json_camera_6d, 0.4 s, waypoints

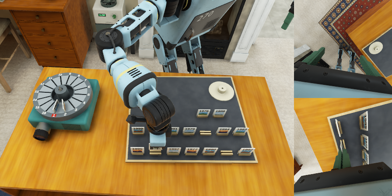R 33 162 786, 0 61 79, 0 -79 61, 2. L 605 -316 910, 0 60 80, -83 44 -34, 110. Base. Camera 818, 0 -60 -80
{"right": {"position": [0.033, 0.162, 0.786], "rotation": [-1.000, 0.003, 0.001, -0.002, -0.793, 0.609], "gripper": 0.002}, "left": {"position": [0.605, -0.316, 0.910], "rotation": [0.558, 0.661, -0.501, -0.830, 0.444, -0.338], "gripper": 0.110}, "base": [0.000, 0.000, 0.000]}

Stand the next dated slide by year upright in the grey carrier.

{"right": {"position": [0.008, 0.115, 0.744], "rotation": [-1.000, 0.000, -0.004, -0.002, -0.798, 0.603], "gripper": 0.000}, "left": {"position": [0.605, -0.316, 0.910], "rotation": [0.558, 0.661, -0.501, -0.830, 0.444, -0.338], "gripper": 0.110}, "base": [0.000, 0.000, 0.000]}
